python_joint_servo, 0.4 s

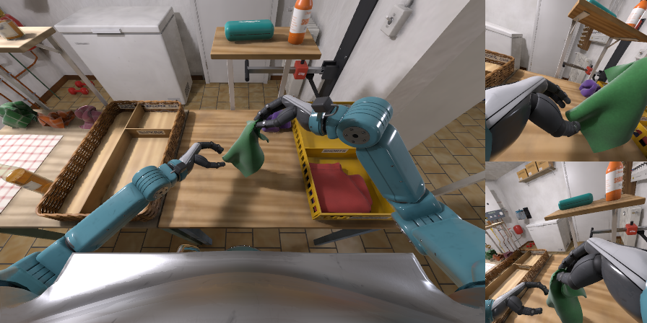R joints 32 33 -28 131 45 -66 76, 445 -47 277, 0 82 -57, 100 0 0, 1, tips 16 40 123, 22 58 125, 5 56 124. L joints 8 38 -34 121 21 -32 84, 439 76 124, 17 -86 -49, -98 -20 1, 43, tips 15 -18 124, 21 -75 126, 4 -76 125. Torso joints 340. Base. Head 0 57. Camera 126 0 582, 54 0 -84, 0 -100 0
right.servo_j([0.567, 0.579, -0.495, 2.295, 0.790, -1.154, 1.319])
right.gripper.move(0.001)
right.move_thumb(0.016, 0.040, 0.123)
right.move_index(0.022, 0.058, 0.125)
right.move_middle(0.005, 0.056, 0.124)
left.servo_j([0.148, 0.662, -0.594, 2.104, 0.367, -0.555, 1.470])
left.gripper.move(0.043)
left.move_thumb(0.015, -0.018, 0.124)
left.move_index(0.021, -0.075, 0.126)
left.move_middle(0.004, -0.076, 0.125)
torso.move(0.340)
base.move(0.000, 0.000, 0.000)
head.move(0.001, 1.000)

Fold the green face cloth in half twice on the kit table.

right.servo_j([0.568, 0.579, -0.494, 2.296, 0.790, -1.156, 1.320])
right.gripper.move(0.000)
right.move_thumb(0.017, 0.055, 0.117)
right.move_index(0.021, 0.045, 0.120)
right.move_middle(0.004, 0.053, 0.123)
left.servo_j([0.104, 0.508, -0.580, 2.091, 0.176, -0.627, 1.510])
left.move_thumb(0.015, -0.017, 0.124)
